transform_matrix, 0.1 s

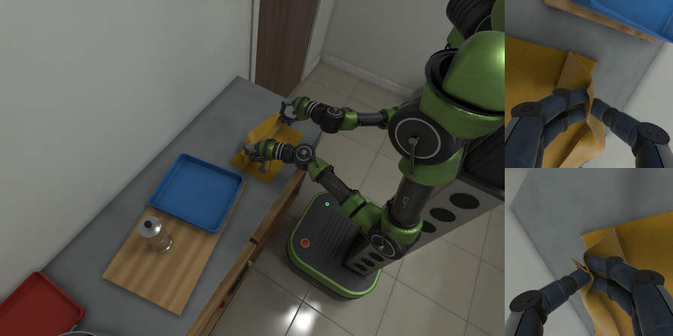R 493 -70 77, 67 0 -75, -71 31 -63, 0, tips 0 -5 142, 12 6 144, -12 7 145. L 501 168 75, 67 -1 -74, 71 31 64, 0, tips 0 8 143, 12 -8 144, -12 -9 145. Base. Camera 184 694 978, 26 -45 -85, -84 -55 4
right matrix: -0.233 -0.709 0.666 0.493 -0.950 0.312 0.000 -0.070 -0.208 -0.632 -0.746 0.077; gripper: 0.000; thumb: 0.000 -0.005 0.142; index: 0.012 0.006 0.144; middle: -0.012 0.007 0.145
left matrix: -0.225 0.707 0.670 0.501 0.951 0.309 -0.006 0.168 -0.211 0.636 -0.742 0.075; gripper: 0.000; thumb: 0.000 0.008 0.143; index: 0.012 -0.008 0.144; middle: -0.012 -0.009 0.145
base: 0.000 0.000 0.000

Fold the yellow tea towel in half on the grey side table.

right matrix: -0.233 -0.708 0.667 0.514 -0.950 0.312 -0.001 -0.073 -0.207 -0.634 -0.745 0.096; thumb: 0.000 0.012 0.132; index: 0.012 -0.008 0.137; middle: -0.012 -0.009 0.137
left matrix: -0.225 0.706 0.671 0.520 0.951 0.308 -0.005 0.170 -0.210 0.637 -0.741 0.096; thumb: 0.000 -0.012 0.131; index: 0.012 0.007 0.137; middle: -0.012 0.008 0.137
